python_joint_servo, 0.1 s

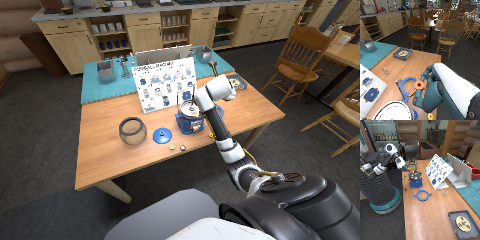R joints 19 24 115 -16 -102 97, 485 -436 274, 57 -3 -82, -6 -100 -1, 10, tips 18 29 107, 18 63 109, 6 45 63, -10 42 56, -22 41 51. Torso joints 335. Base. Head -25 48. Camera 83 -38 711, 57 -28 -77, -42 -91 2
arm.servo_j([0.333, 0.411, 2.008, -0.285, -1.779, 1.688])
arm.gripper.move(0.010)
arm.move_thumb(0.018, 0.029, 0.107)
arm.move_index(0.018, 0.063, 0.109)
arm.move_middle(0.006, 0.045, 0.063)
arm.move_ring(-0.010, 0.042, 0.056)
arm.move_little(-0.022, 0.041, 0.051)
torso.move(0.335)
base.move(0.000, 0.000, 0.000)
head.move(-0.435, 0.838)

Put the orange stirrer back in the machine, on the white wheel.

arm.servo_j([0.534, 0.271, 1.946, -0.435, -1.874, 1.537])
arm.gripper.move(0.000)
arm.move_thumb(0.018, 0.034, 0.104)
arm.move_index(0.020, 0.053, 0.104)
arm.move_middle(0.007, 0.044, 0.063)
arm.move_ring(-0.010, 0.042, 0.057)
arm.move_little(-0.021, 0.041, 0.052)
head.move(-0.432, 0.839)
